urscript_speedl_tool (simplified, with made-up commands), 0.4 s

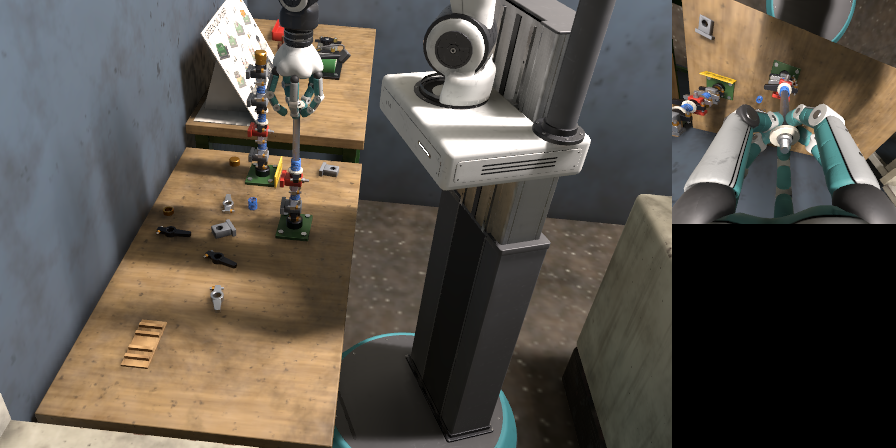R -51 614 1238, 0 100 0, -65 0 -76, 26, tips 0 -15 145, 16 -6 145, 11 16 144, -17 23 145, -14 -5 145. Base. Camera 937, 3 60 80, 100 -6 0

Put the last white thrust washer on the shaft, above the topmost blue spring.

speedl(in_tool([0.001, 0.001, 0.022, 0.00, 0.00, 0.00]), a=5)
rq_move(214)
set_thumb([0.000, 0.000, 0.000])
set_index([0.000, 0.000, 0.000])
set_middle([0.000, 0.000, 0.000])
set_ring([0.000, 0.000, 0.000])
set_little([0.000, 0.000, 0.000])
set_base([0.000, 0.000, 0.000])
